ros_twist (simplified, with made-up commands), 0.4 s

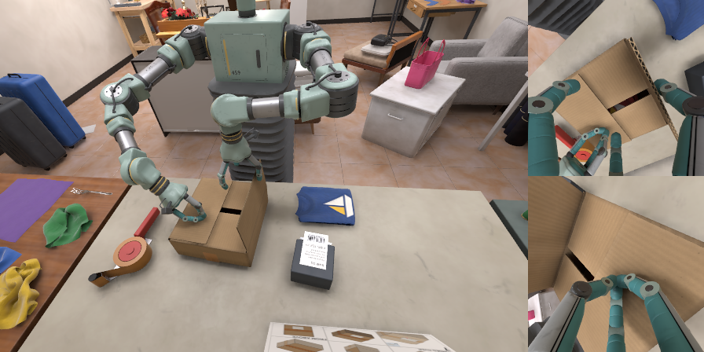R 577 -57 923, 1 64 -77, -1 -76 -64, 0, tips 0 -5 146, 5 4 146, -5 4 146. L 456 56 1015, 0 0 -100, 1 100 0, 112, tips 0 65 146, 55 -31 147, -55 -32 147. Base. Camera 965 300 1561, -67 -21 -71, -23 97 -7

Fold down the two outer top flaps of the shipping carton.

right_twist: {linear: {x: 0.000, y: 0.000, z: 0.000}, angular: {x: 0.00, y: 0.00, z: 0.00}}
right_gripper: {position: 0.040}
right_thumb: {thumb_x: 0.000, thumb_y: 0.000, thumb_z: 0.000}
right_index: {index_x: 0.000, index_y: 0.000, index_z: 0.000}
right_middle: {middle_x: 0.000, middle_y: 0.000, middle_z: 0.000}
left_twist: {linear: {x: -0.002, y: -0.049, z: -0.021}, angular: {x: 0.00, y: 0.00, z: 0.00}}
left_gripper: {position: 0.111}
left_thumb: {thumb_x: 0.000, thumb_y: 0.000, thumb_z: 0.000}
left_index: {index_x: 0.000, index_y: 0.000, index_z: 0.000}
left_middle: {middle_x: 0.000, middle_y: 0.000, middle_z: 0.000}
cmd_vel: {linear: {x: 0.000, y: 0.000}, angular: {z: 0.000}}
